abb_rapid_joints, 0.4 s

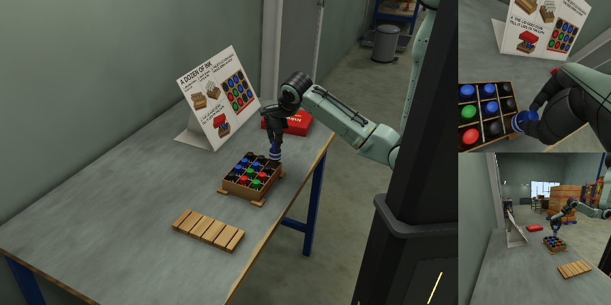R joints -48 -10 122 -21 -87 33, 383 249 142, -6 -6 -100, 98 17 -7, 8, tips 19 36 148, 21 73 150, 8 54 75, -13 51 67. Torso joints 839. Base. Camera -695 508 842, 82 -8 -56, -11 -99 -1
MoveAbsJ [-48.0,-9.7,122.0,-21.4,-86.7,33.3], vmax, fine, tool0;
g_MoveTo 8.3;
Set_thumb [19.2,36.5,148.0];
Set_index [21.0,73.4,150.1];
Set_middle [7.8,54.3,75.2];
Set_ring [-13.4,51.5,67.0];
Set_torso [838.8];
Set_base [0.0,0.0,0.0];

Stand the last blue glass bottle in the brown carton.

MoveAbsJ [-48.5,-10.3,121.6,-21.9,-85.2,34.4], vmax, fine, tool0;
g_MoveTo 0.0;
Set_thumb [21.0,51.0,144.0];
Set_index [23.2,59.1,144.9];
Set_middle [7.8,54.4,75.1];
Set_ring [-13.4,51.5,66.9];
